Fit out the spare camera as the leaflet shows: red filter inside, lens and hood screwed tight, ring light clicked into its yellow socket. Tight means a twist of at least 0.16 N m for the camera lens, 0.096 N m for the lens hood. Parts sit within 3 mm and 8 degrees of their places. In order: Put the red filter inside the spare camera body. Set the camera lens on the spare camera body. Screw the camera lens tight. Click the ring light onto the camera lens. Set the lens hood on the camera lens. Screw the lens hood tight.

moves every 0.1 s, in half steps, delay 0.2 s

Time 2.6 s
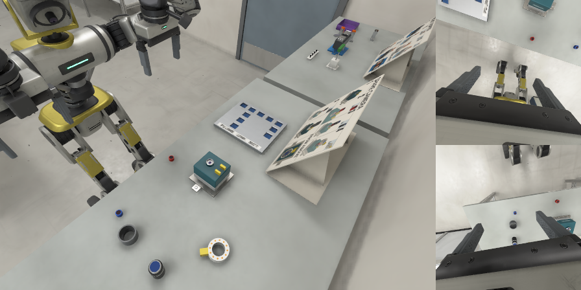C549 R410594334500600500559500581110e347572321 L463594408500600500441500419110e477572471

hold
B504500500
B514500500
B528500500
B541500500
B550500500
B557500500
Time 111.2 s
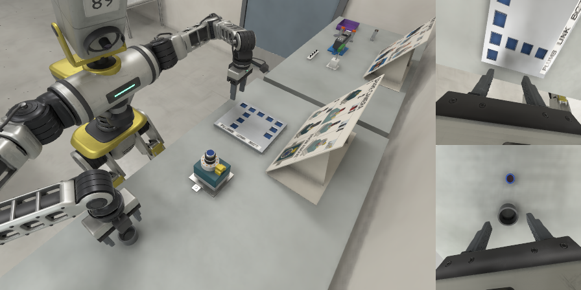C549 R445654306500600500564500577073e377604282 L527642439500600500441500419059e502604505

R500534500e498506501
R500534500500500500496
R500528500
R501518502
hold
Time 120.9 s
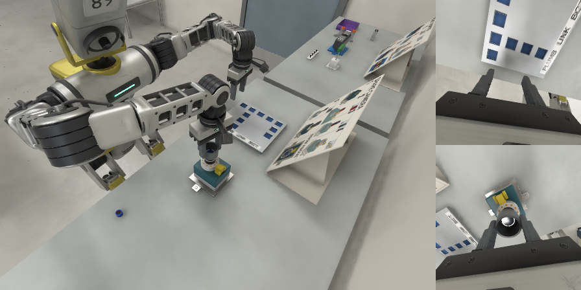C549 R500634358500600499416499446047e443570314 L527642439500600500441500419059e502604505

R501502502500574500500
R501504502500574500500
R501504502500574500500
R501502502500574500500
R501502502500560500500
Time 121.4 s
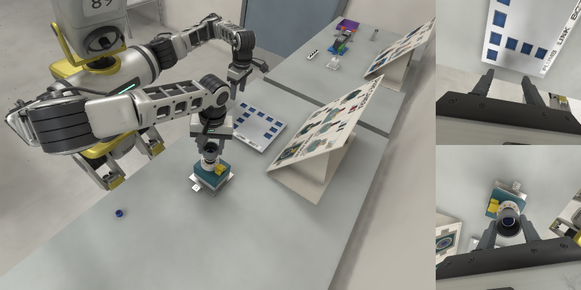C549 R500634358500600500401500513047e442566317 L527642439500600500441500419059e502604505

R501502502500530500500
R501502502500508500500
hold
hold
hold
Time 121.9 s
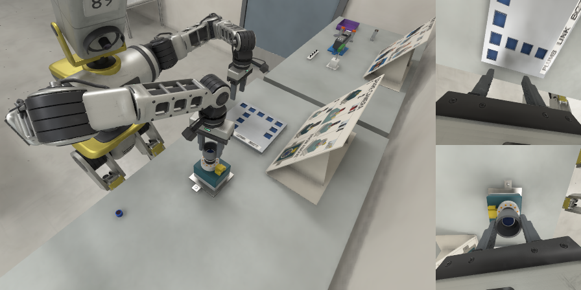C549 R500634358499600500411499546047e441564319 L527642439500600500441500419059e502604505

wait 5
R500500500500500500524
hold
hold
hold
hold
R500500500500478500500
R500500500500430500500
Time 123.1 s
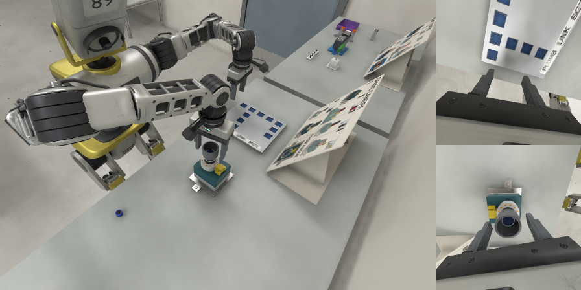C549 R500634358499600500411499546071e441564319 L527642439500600500441500419059e502604505

R500500500500394500500
R501500498500384500500
R502500499500382500500
R500500500500382500500
R498500501501382502500
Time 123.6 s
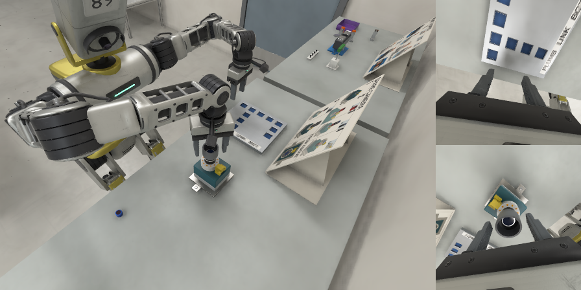C549 R500634358499600499402499480071e443568316 L527642439500600500441500419059e502604505

R500500500501382502500
R502500499502382499500
R500502500502382499500
R498502501500382500500
R500500500500382500500
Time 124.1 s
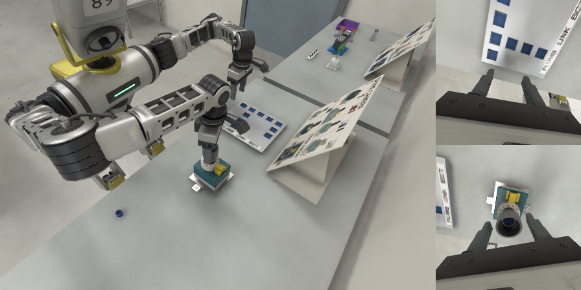C549 R500633358500600500476500403071e445576312 L527642439500600500441500419059e502604505

R500500500500382500500
R499500498500382500500
R500500500500404500500
R501500502501452502500
R501500502501486502500
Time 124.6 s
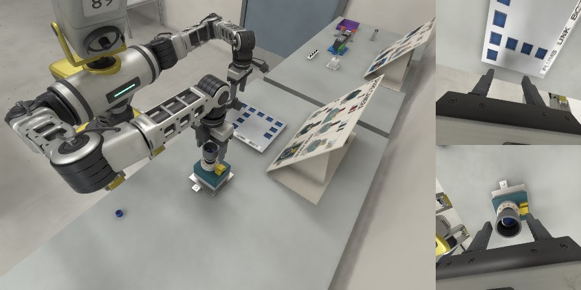C549 R500634358500600500582500443071e446582310 L527642439500600500441500419059e502604505

hold
hold
hold
R500500500500502500497
hold
R500500500500500500497
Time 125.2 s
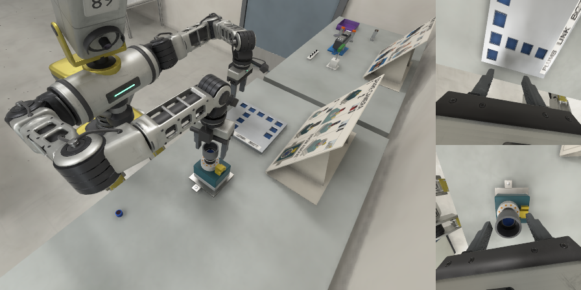C549 R500634358499600500589501454071e446583310 L527642439500600500441500419059e502604505

hold
R500500500500500500497
hold
R500500500500500500497
hold
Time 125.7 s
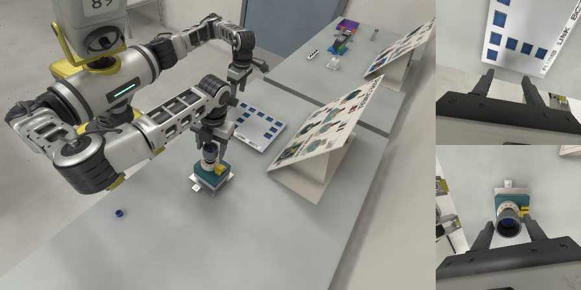C549 R500634358499600500589501454062e446583310 L527642439500600500441500419059e502604505

R500500500500500500497
hold
R498502501500500500497
hold
R500500500500500500497
